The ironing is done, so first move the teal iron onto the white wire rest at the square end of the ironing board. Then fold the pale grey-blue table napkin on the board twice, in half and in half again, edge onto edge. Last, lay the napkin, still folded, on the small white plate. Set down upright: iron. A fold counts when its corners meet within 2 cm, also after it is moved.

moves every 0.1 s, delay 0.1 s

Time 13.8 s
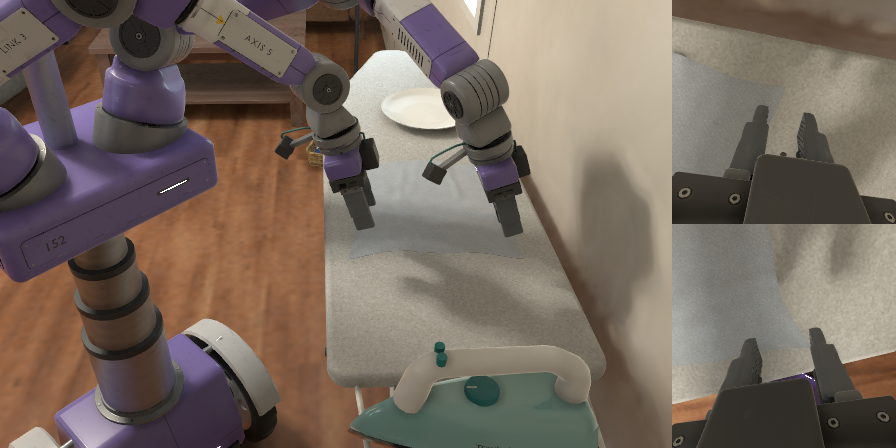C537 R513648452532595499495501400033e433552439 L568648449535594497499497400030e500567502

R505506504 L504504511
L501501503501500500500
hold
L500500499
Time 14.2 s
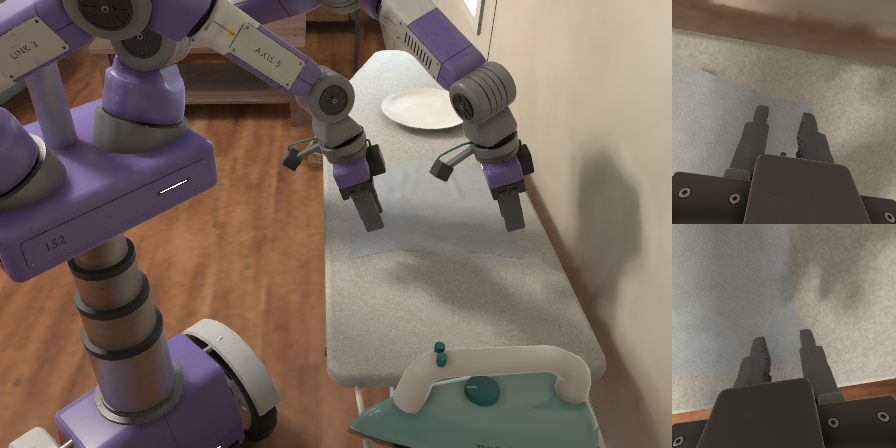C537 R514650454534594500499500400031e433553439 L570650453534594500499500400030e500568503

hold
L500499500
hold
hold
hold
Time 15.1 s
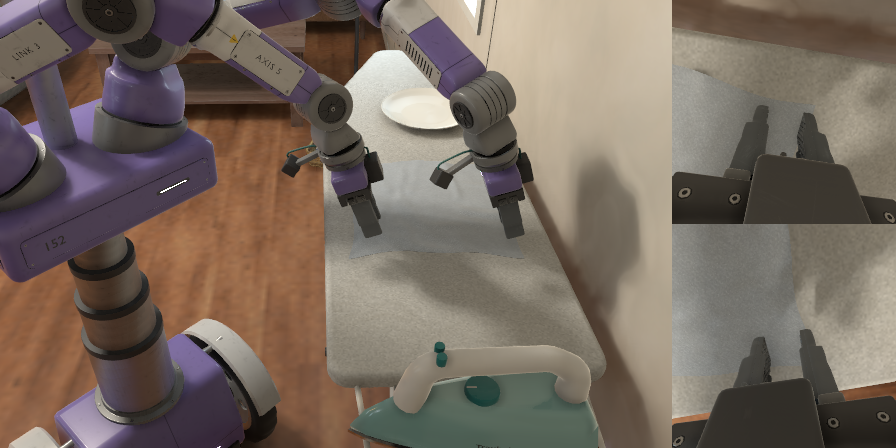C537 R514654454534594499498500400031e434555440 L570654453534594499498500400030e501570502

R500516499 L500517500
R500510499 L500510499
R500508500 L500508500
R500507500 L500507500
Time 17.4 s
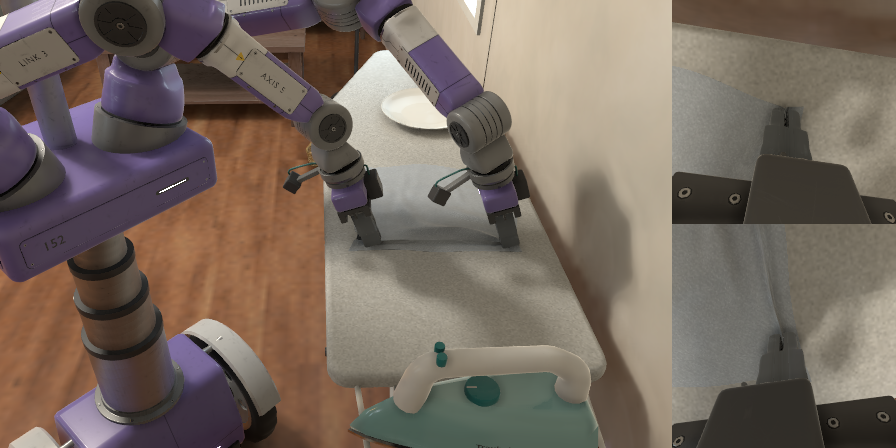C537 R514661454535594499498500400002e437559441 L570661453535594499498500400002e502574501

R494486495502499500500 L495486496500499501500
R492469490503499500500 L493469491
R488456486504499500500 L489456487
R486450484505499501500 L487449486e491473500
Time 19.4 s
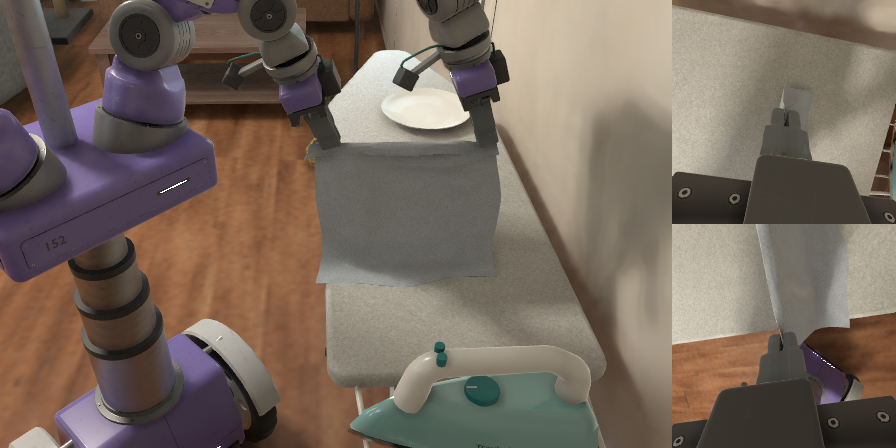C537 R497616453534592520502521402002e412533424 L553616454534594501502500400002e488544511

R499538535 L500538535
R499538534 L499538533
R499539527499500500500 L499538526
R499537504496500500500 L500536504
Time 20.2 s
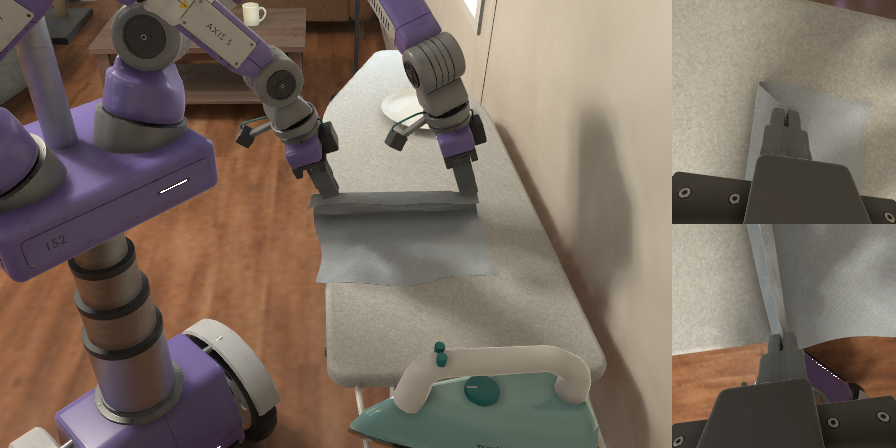C537 R497644462534593514502514401002e424540435 L553644463534594501502500400002e493551513

R500503497
L500499499
hold
hold
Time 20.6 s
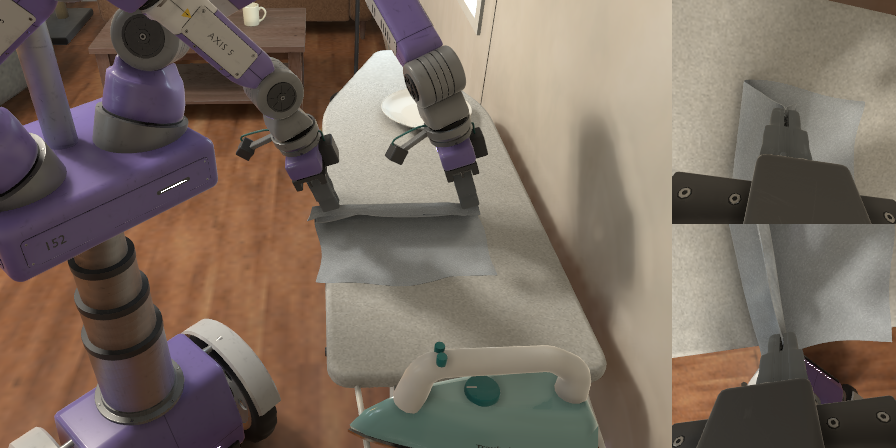C537 R497647459534593512502512401002e424541435 L553646460534594501502500400002e494554512

hold
R502504495498501500500 L503504493500501500500
R504508489496503500500 L505508483500502500500
R508513483495504500500 L507513473500504500500
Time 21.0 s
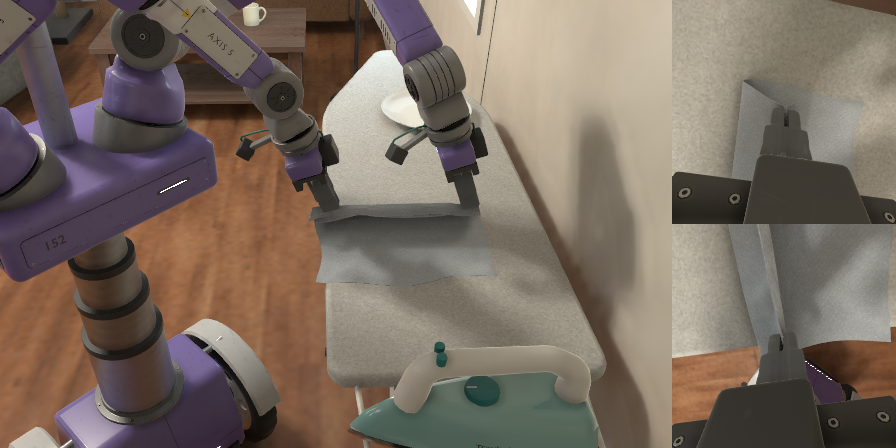C537 R497648458534593510500510401002e425542437 L554647458534594500500500400002e496556509

R510515479494505500500 L509516469500505499500
R509516480494505500500 L509516471500505499500
R507514485495504500500 L507515477499504500500
R503514493 L504514488499503500500
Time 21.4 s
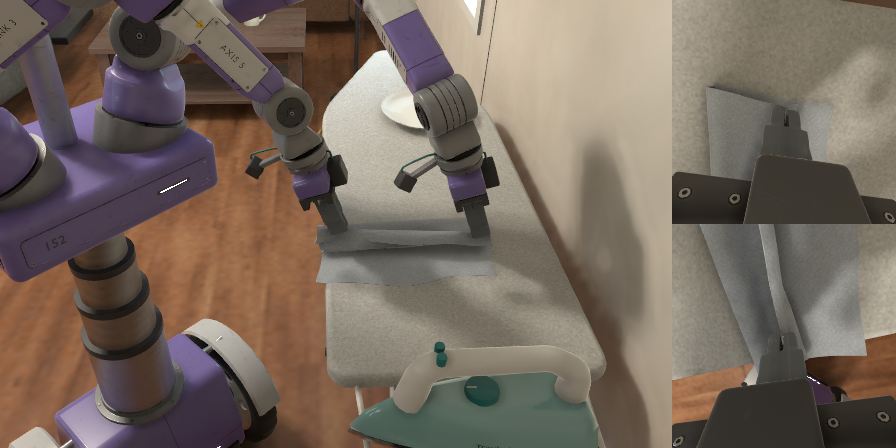C537 R501654450534594500494502400002e429546441 L557654446534594498494500400002e499565501

R501514500499501500500 L502514498
R500513504 L500513504
R499513505 L500512505
R499508503 L500508503
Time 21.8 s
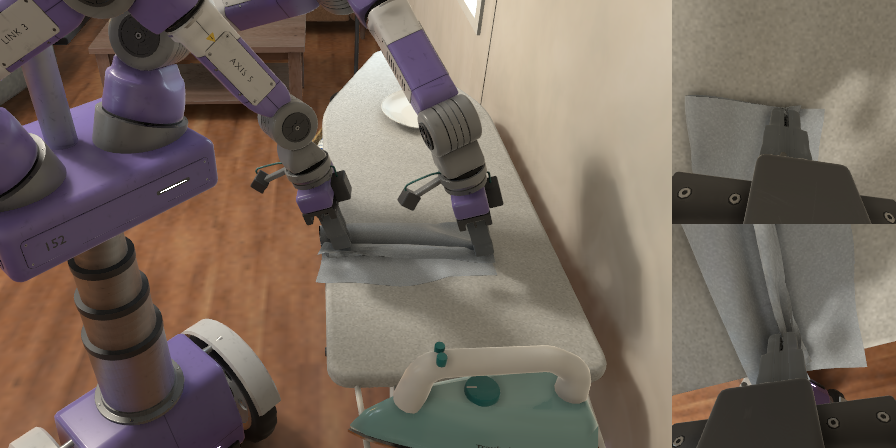C537 R502660450535594498492501400002e432550443 L558659445534594497492500400002e500568500

R500504501500500500515 L500504501500500500510
R500502499
R500502498500500501532 L501502499501500500521
R500502494 L501502496
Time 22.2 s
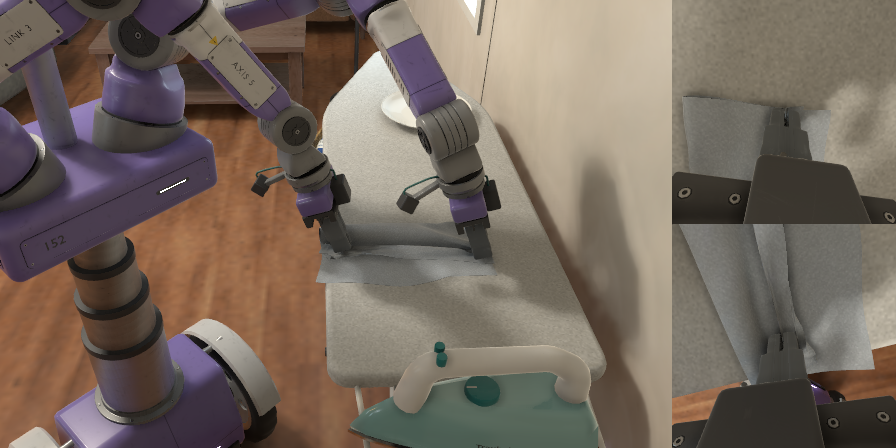C537 R502661450535594498492500400002e432550444 L558660445534594497492499400002e500568500

R500502490500500500540 L500501494500500500525
R500502488500500500539 L500502493
R500502489 L500502492
R500502490 L500502493
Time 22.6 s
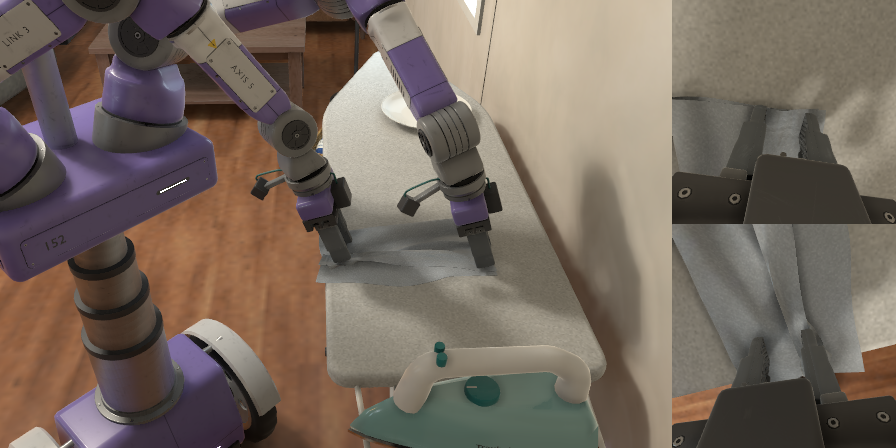C537 R502661447535594498493500400047e432550441 L558660443534594497492500400033e500569498

R500503491 L500502494
L500502496
hold
hold
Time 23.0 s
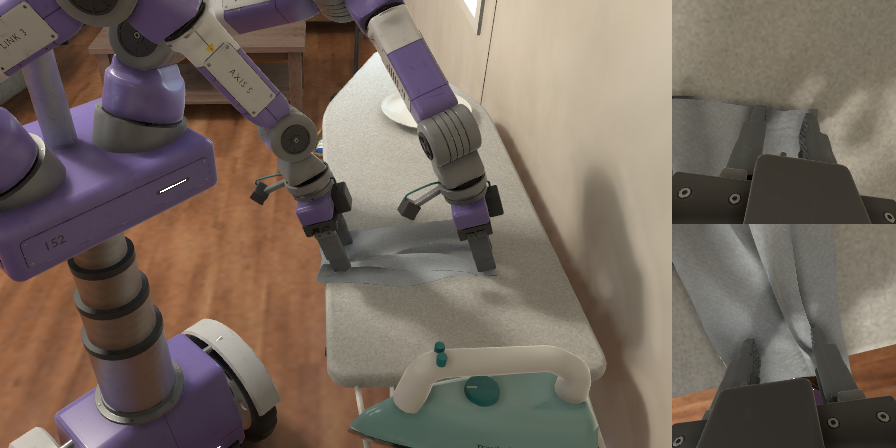C537 R502661444535594497492500400050e432550439 L558660442534594497492500400033e500569497

R500502499499500500510
R500502500498500500519
R500502502
R500502504499500501528
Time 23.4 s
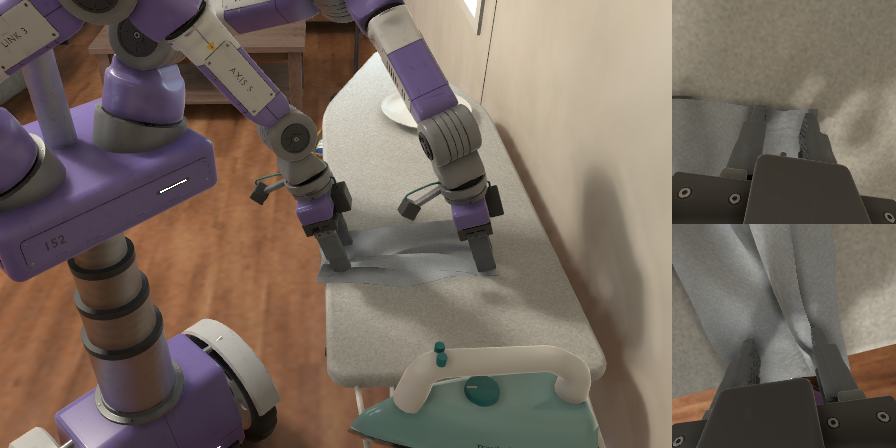C537 R502661445535594496492498400057e432550442 L558660442534594497492500400033e500569497

R500502505500500501500
R500502507501500500510
R500502506
R500502506501500500500
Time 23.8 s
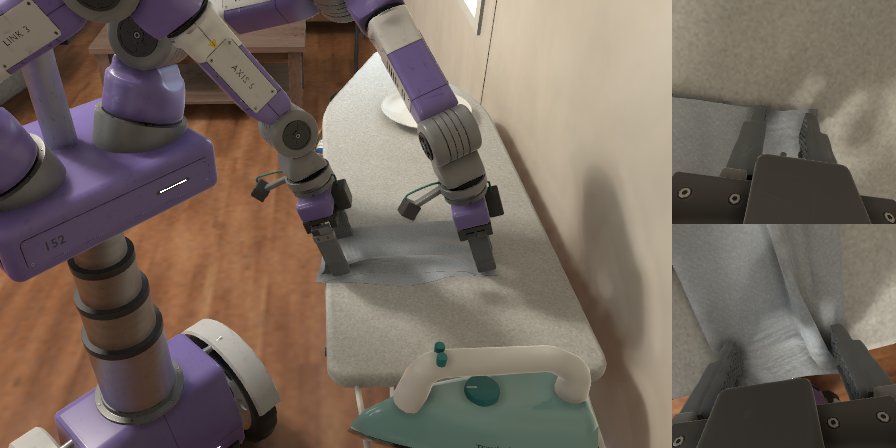C537 R502661447535594496492499400088e432550443 L558660442534594497492500400033e500569497

R500502505
R500502504
R500502504
hold
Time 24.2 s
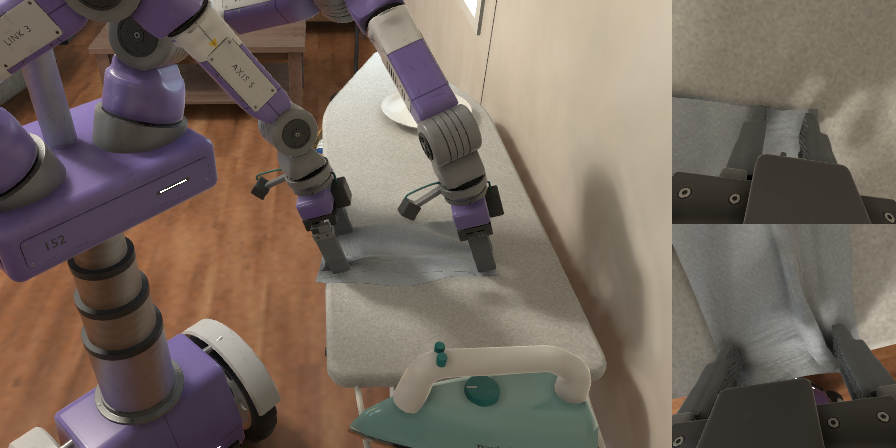C537 R502661448535594497492500400088e432550443 L558660442534594497492500400033e500569497

hold
hold
R500493499500499500500 L500493499e500499504
R499486498499497499500 L498486500501502501500
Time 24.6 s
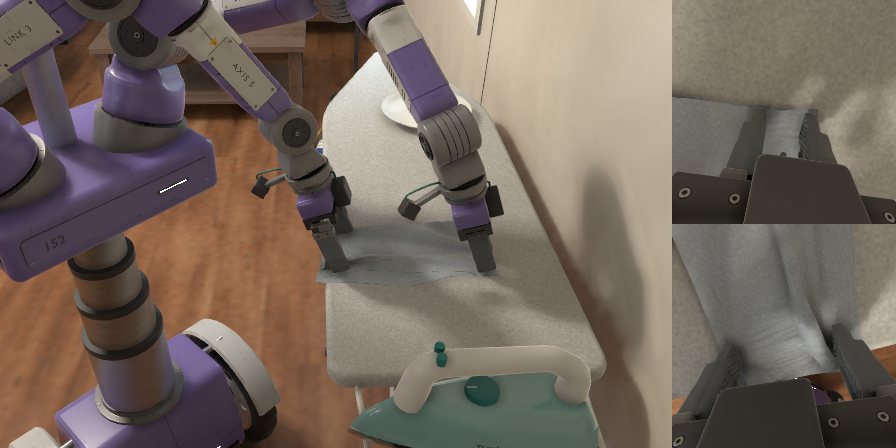C537 R502660449535594497493500400088e431549443 L558660441534594497492500400034e500569498

R499484495496492497500 L494484505502505500500
R497488494494487495500 L488488507503508500500
R497493492494485494500 L484493510504511501500
R497495491494484494500 L482496511504513501500
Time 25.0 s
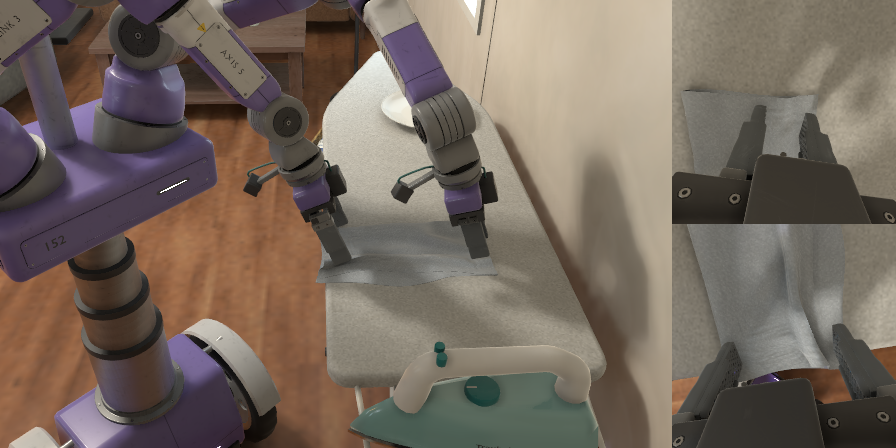C537 R501655446541591497509493401088e428544443 L553654444533594497481504402034e499564501

R497496491493484493500 L482496511504513501500
R497496492493485493500 L483496511504512501500
R497497492493485494500 L483497511504511501500
R498497491493484494500 L484498510504511500500
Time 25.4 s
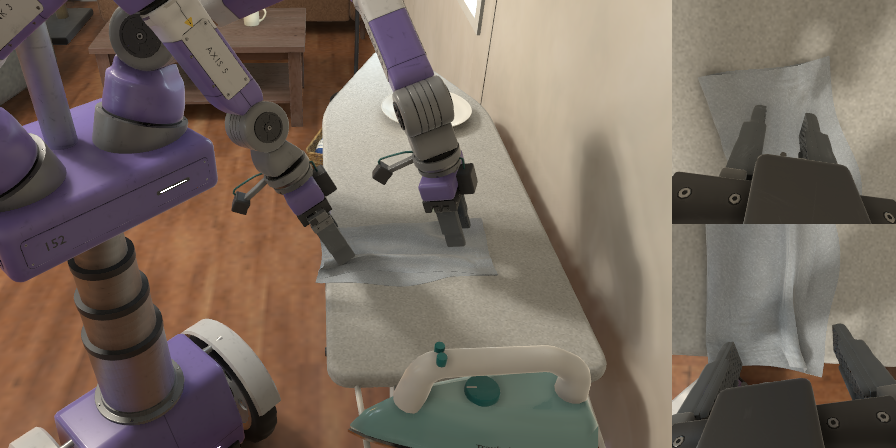C537 R499653443549587498527482405088e426542445 L547653449532595497465509407034e497559505

R497497491493484493500 L483497510504512500500
R497497492493485493500e499500519 L482496511504513501500
R496497494493484493500e500502519 L481497511504513501500
R497497493493484494500e500503514 L480498511504513501500
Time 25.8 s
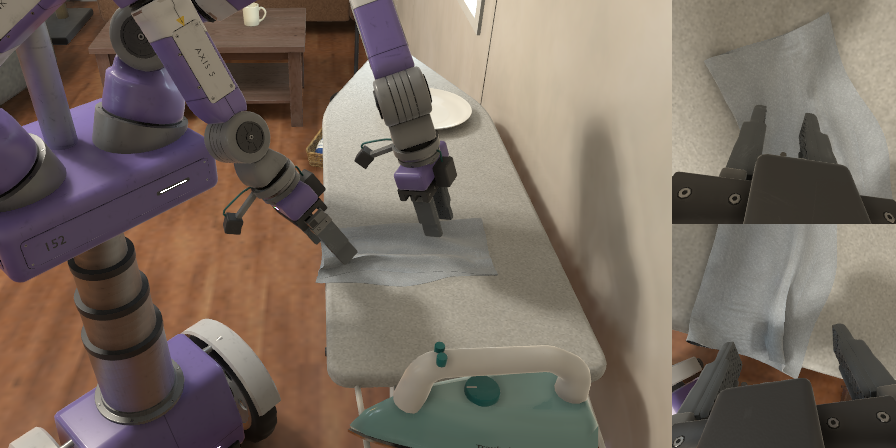C537 R498652439559581503549467419088e425541452 L538652454531595496447514417034e493552510

R497497492493485494500e501503511 L479498510505513501500
R497497494493485493500 L477498509505513501500
R496498495493484493500 L476499508504513501500
R496498496493484494500 L474501508504513501500e494492507
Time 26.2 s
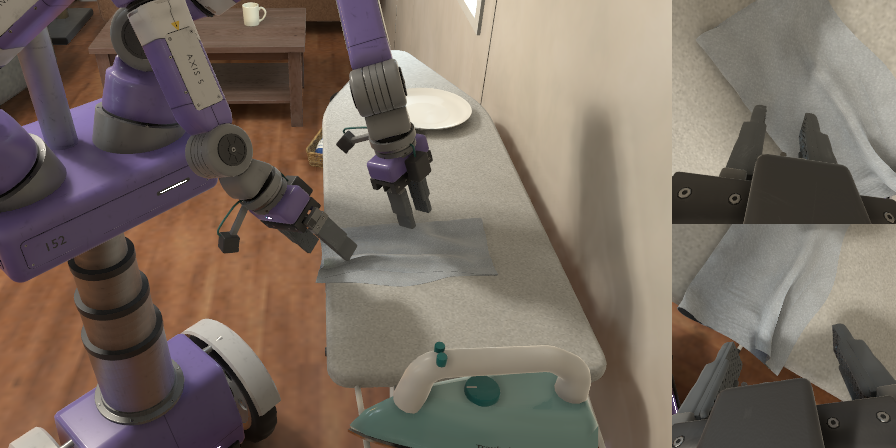C537 R497650436565576509562454436088e426543456 L529651458529596497431519430034e490547513

R496498497494485494500 L470502507505514501500e494492505
R496499498494485493500 L466502506506516500500e493491502
R496500498493485494500 L464503505506517500500
R496500499493485494491 L466504504506517501503
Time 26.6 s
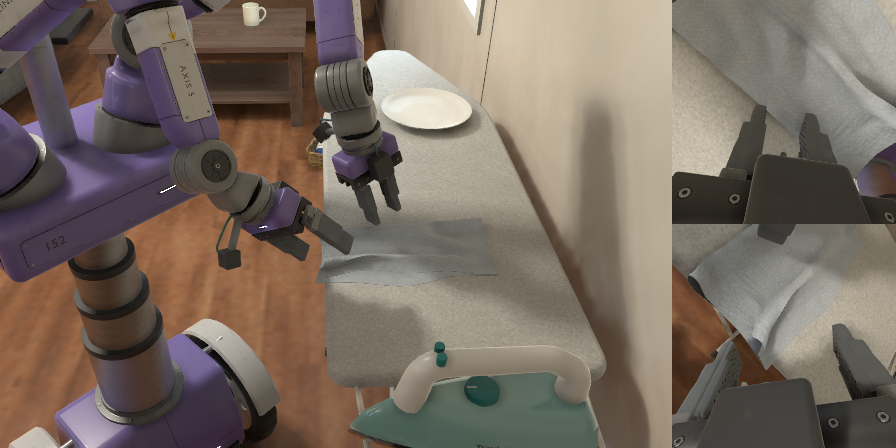C537 R495650435569571517570443457088e428545456 L515652461529596498417524449034e487543515

R496501500494485494500 L471505503506516502500
R496503500494485494478 L475505501505515501507
R496504500494485494500 L478505499505516501500
R495505500494485494481e508512498 L480506499506516501510
